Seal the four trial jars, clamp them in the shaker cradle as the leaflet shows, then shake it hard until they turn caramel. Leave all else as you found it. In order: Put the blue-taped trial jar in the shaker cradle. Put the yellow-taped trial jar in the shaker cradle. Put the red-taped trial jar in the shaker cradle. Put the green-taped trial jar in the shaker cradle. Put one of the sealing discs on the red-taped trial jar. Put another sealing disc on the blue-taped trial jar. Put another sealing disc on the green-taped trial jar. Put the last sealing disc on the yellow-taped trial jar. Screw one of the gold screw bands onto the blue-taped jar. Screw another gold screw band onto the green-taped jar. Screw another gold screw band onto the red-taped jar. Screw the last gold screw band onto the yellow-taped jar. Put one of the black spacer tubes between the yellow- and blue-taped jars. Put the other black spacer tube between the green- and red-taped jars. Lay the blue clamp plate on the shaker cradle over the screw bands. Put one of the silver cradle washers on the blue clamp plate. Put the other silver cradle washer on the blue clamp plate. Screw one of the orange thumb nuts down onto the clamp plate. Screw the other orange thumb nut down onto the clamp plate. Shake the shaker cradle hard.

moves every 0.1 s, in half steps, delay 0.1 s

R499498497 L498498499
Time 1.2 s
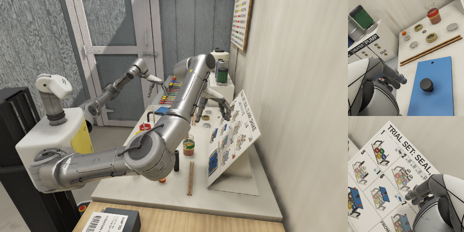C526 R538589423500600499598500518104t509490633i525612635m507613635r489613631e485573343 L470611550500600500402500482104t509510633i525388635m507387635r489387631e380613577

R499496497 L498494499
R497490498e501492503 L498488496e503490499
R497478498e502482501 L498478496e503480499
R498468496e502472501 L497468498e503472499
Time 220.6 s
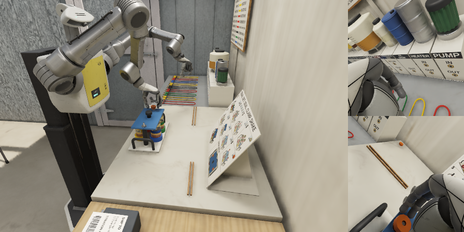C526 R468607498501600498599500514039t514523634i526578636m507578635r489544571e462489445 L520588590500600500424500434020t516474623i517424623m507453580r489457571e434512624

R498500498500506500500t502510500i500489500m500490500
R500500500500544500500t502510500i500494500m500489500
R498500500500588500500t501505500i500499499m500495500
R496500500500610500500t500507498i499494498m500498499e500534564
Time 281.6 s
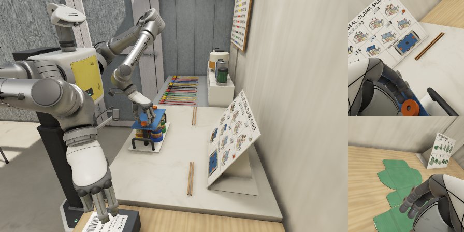C526 R462589322500600500546501411040t514523634i526579635m507578635r489544571e365518335 L462606449500600500403500524034t514474634i526424636m507424635r489457571e472500514

L498500502502390498500
L498500500502392498500e486536437
L496500501502390500500e487534447
L496500501502390500500e491534459
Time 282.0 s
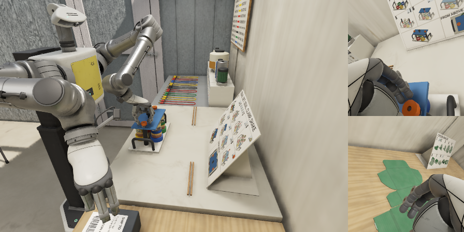C526 R463589322499600500546500411040t514523634i526579635m507578635r489544571e365518335 L462606449501600501414501448034t514474634i526424636m507424635r489457571e470507500

L498500500500392500500
L498500500500392500500
L500500502500392500500
L500500502500390500500
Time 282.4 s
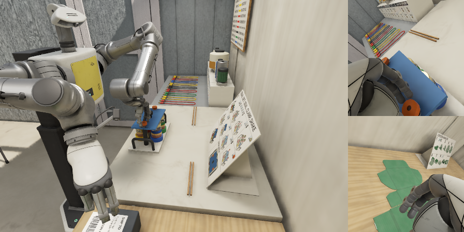C526 R463589322500600500546500411040t514523634i526579635m507578635r489544571e365519335 L462606449500600501476501403034t514474634i526424636m507424635r489457571e470514495

L500500502500390500500e525540525
L500500502498392500500
L500498500498408500500
L500500502498448502500
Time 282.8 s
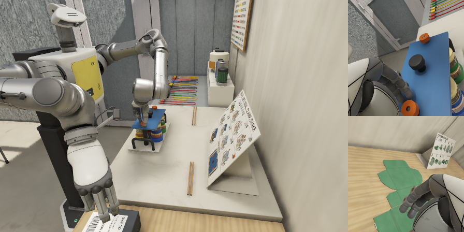C526 R463589322500600500546501411040t514523634i526579635m507578635r489544571e365518335 L462607450500600501551501414034t514474634i526424636m507424635r489457571e475522500

L498500502500482502500
hold
hold
L498500502498500500500t500498500i500504500m500502500
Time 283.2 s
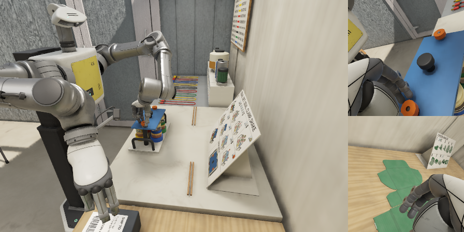C526 R463589322499600500546501411040t514523634i526579635m507578635r489544571e365518335 L462607450499600501563502422034t514474634i526424636m507424635r489457571e477525504

Lt501494500i500507500m500506500
Lt501491500i500510500m500509500
L498500502500508500500t502490500i500506500m500510500
L496500502500544498500t500501500i500506500m500505500
